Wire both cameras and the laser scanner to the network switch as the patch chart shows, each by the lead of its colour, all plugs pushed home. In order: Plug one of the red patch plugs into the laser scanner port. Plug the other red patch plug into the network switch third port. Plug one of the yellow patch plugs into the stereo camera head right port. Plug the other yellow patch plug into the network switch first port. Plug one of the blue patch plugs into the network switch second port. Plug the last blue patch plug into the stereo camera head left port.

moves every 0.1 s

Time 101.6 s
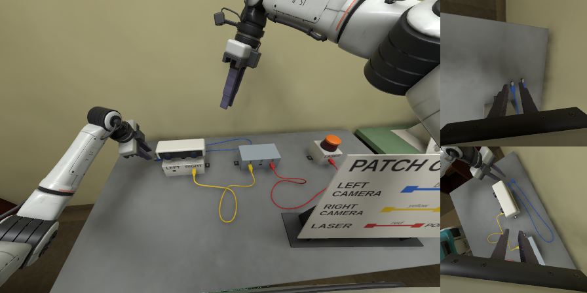C547 R509565357473596490547522586026e566512301 L425626357502594533474469591029e406586265 E496546

L501525504500492500500
L499523505500495500500
L498519505500497500500
L499512504
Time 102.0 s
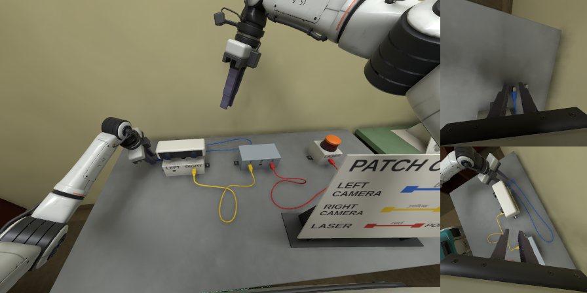C547 R509565357473596490547522586026e567512301 L425636359499595532466469589029e409588265 E496546

L500506502
hold
R500501500
hold
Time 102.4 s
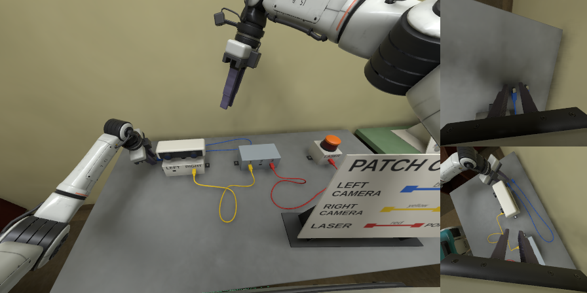C547 R509565357473596490547522586026e567512301 L424637359499595532466469589029e409588266 E496546

hold
L500502500500500500471
hold
hold
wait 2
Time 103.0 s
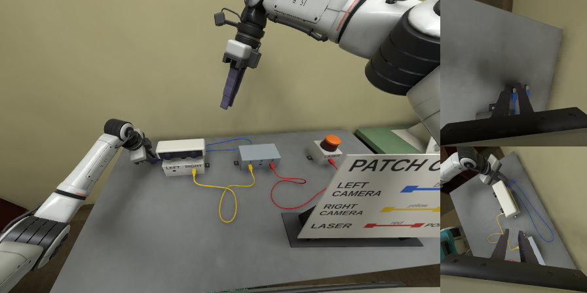C547 R509565357473596490547522586026e567512301 L425637359498595532466469589009e409588265 E496546

hold
hold
hold
L500487501
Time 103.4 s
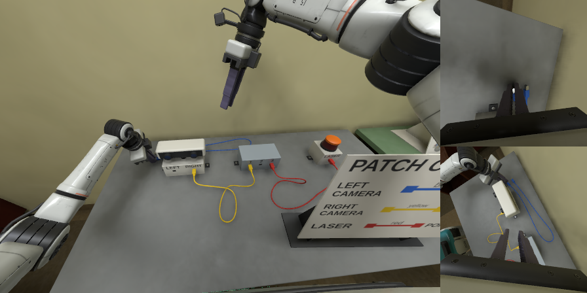C547 R509565357473596490547522586026e567512301 L425638359499595533466469589007e409588265 E496546

L501472502501501500500
R500500500 L504458504502502500500
L507450506504503500500e491482511
L512448509505504499500e491480512
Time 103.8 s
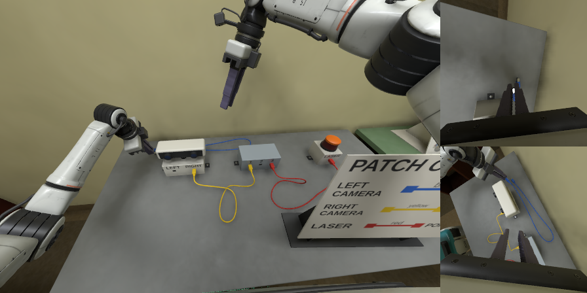C547 R509565357473596490547522586026e567512301 L426621361499593536469466588007e407583269 E496546

L516450510507505499500
L522451510509507500500
L526452510511509500500
L530457509513510499500
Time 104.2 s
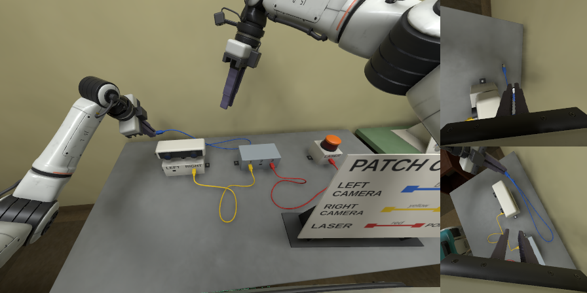C547 R509564357473596490547522586026e567512301 L435598365504588548478454586007e406577273 E496546

L533462508514511499500
L534468506515511499500
L535473504515511499500
L536479502515512499500
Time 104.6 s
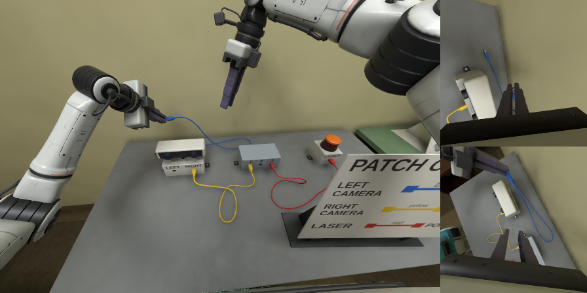C547 R509564357473596490547522586026e567512301 L450584368514575565491436576007e407578274 E496546

L536482500515512499500
L536486498514511499500
L537489497514511499500
L538491496515511499500
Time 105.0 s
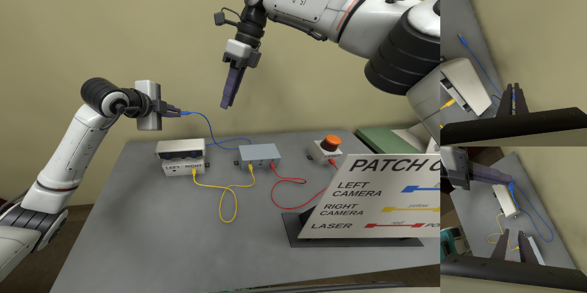C547 R509564357473596490547522586026e567512301 L467577367527559576502421561007e409583271 E496546

L537493494515511499500
L537495493515512499500
L538497492515512499500
L539498490514511499500
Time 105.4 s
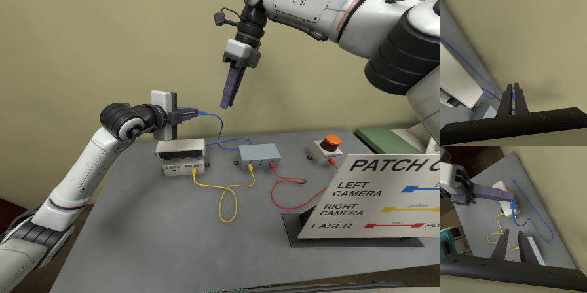C547 R509565357473596490547522586026e567512301 L483575364541540582510409540007e411589265 E496546

L539499489514511499500
L533499491512509499500
L525499492510507499500
L517497495507505499500
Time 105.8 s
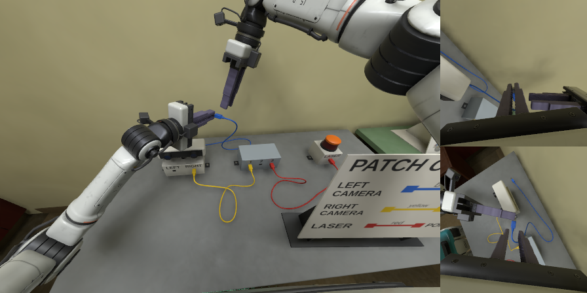C547 R509565357473596490547522586026e567512301 L498574360553525581514403521007e415595261 E496546

L511496497503503500500
L505497499501502500500
hold
hold
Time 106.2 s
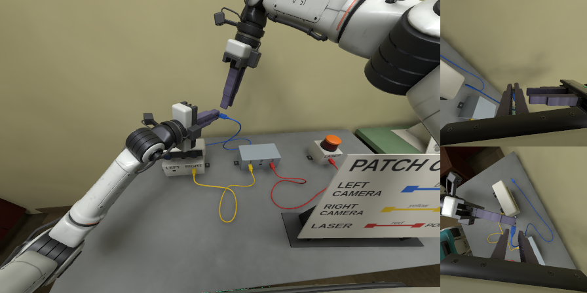C547 R509565357473596490547522586026e567512301 L501573359556522580514402517007e415595261 E496546

hold
hold
hold
R498512497500501500500
R496523495500502499500
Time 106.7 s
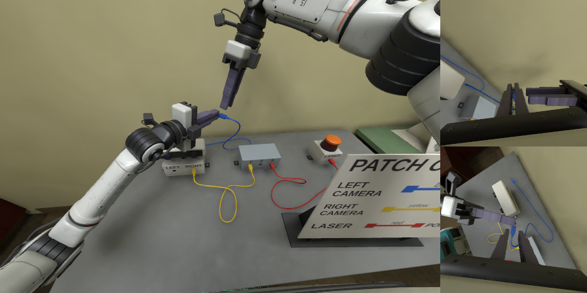C547 R508566356473596490547522585026e568513301 L501573359556522580514402517007e415595261 E496546

R497522495500502499500
R497515497500502500500e506501500
R498510498 L500499500
R499505499500501500500
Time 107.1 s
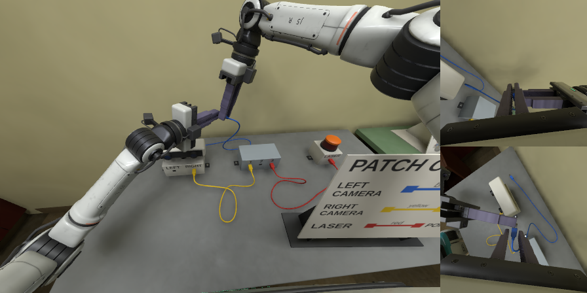C547 R507574355474596491550522584026e571514301 L501573359556522580514402517007e415595261 E496546

hold
hold
L500500500
hold
R500500500500500500474
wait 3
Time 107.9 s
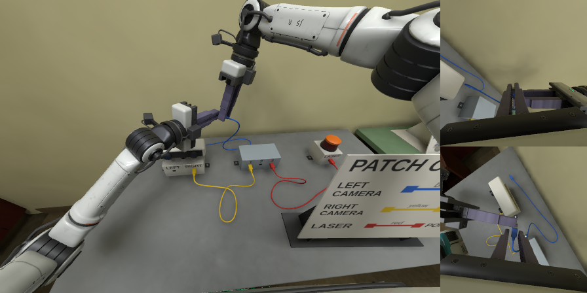C547 R507575355474596491550521584016e571514301 L501573359556522580514402517007e415595261 E496546

hold
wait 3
L500500500500500500519
hold
hold
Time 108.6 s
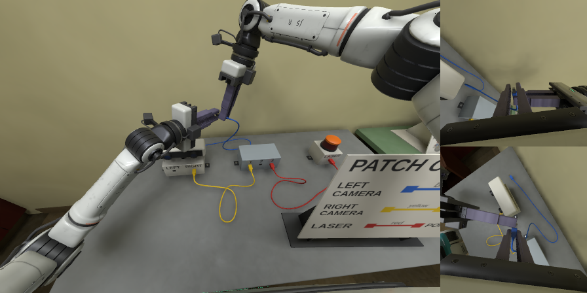C547 R507575354474596491550521584014e571514301 L501573359556522580514402517025e415595261 E496546

hold
hold
hold
L497499495
L492497485
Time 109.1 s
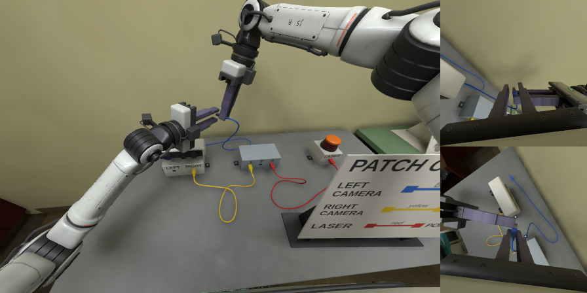C547 R507575354474596491550522584014e571514301 L500572358556522580514402517026e415595260 E496546

R501507498500502499500 L490496482
R502519494499506497500 L494498489
R508530488500511496500 L497499496
R518535482500515495500 L498499497
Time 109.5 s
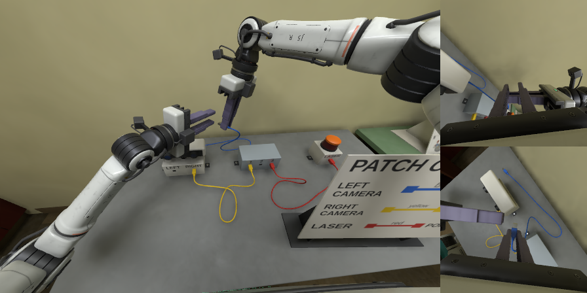C547 R510585350478597494561519577014e575515301 L497571353556522580514402517026e412596257 E496546

R526533477501517496500 L499499496
R529531476501517496500 L499499497
R531529477501518496500 L498500498
R532528477501518495500 L498500498
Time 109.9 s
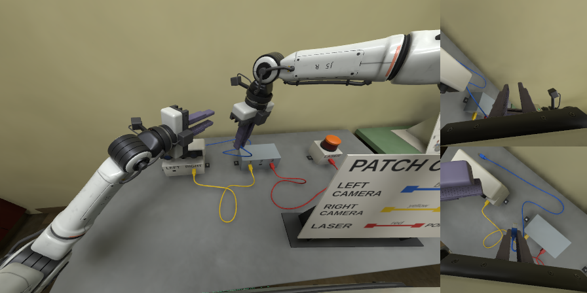C547 R523598340483599501581513558014e591514297 L496571352556522580514402517026e411596256 E496546

R532527477502518495500e523492487 L499500498
R532526479502518496500e520492487 L499499498
R532527480502518496500e522502489 L499499498
R532529480502518496500e527517491
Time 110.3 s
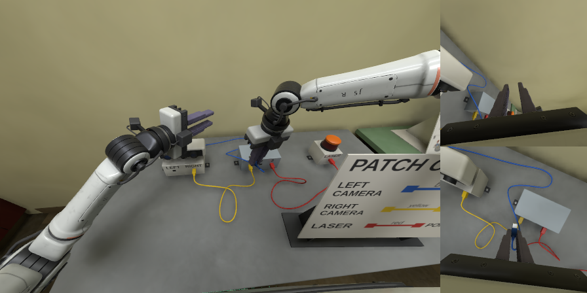C547 R537610331491599509594506534014e601512291 L496571351556522580514402517026e410596256 E496546

R532533481503517496500e526524492 L500500499
R531537484503517497500e522528493 L499500499
R524535488502514497500e515525496 L499500499
R515529494501508498500e508521499
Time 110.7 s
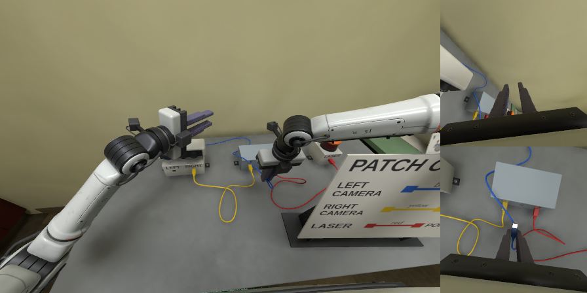C547 R549626325498599514599501512014e611523288 L496571351556522580514402517026e410596255 E496546

R507520499501504499500e502515501
R503512501e502512500
R501506500e502508500
Re501504500
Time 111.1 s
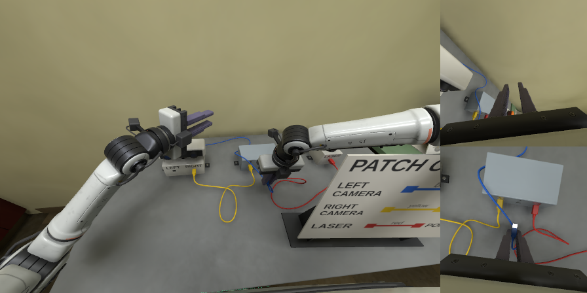C547 R550631325499599514600500510014e612529288 L496571351556522580514402517026e410597255 E496546

hold
hold
hold
hold
R499500507
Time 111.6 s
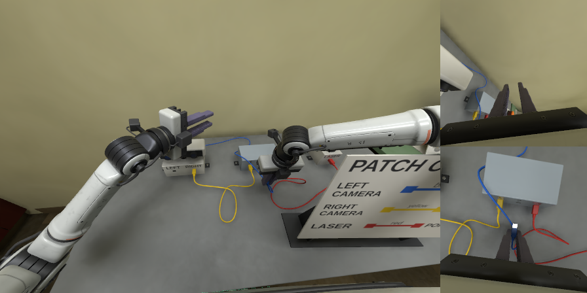C547 R550631325499599514600500510014e613530288 L496571351556522580514402517026e410596255 E496546

R498501515
R497501523
R498500527
R498500522
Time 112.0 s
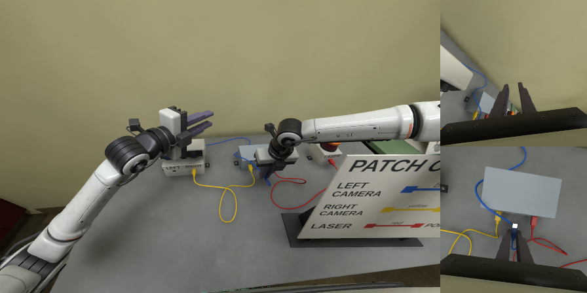C547 R549631334499599514600500510014e609531291 L496571351556522580514402517026e410596255 E496546

R499499515
R499499509
R499500507
R500500507
